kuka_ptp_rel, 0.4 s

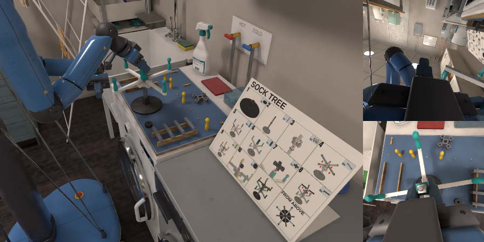R joints -32 0 122 -10 -85 15, 487 -7 1049, 59 16 -79, 25 -97 -1, 25. L joints -1 -14 89 88 -99 75, 290 -7 980, -17 -98 0, 98 -17 0, 0. Torso joints 793. Base. Camera 174 -983 1570, 35 71 -62, 90 -44 0

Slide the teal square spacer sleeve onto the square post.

R: PTP_REL {A1 0.04, A2 -0.52, A3 -0.65, A4 0.02, A5 1.14, A6 0.18}
R: GRIP(40.3)
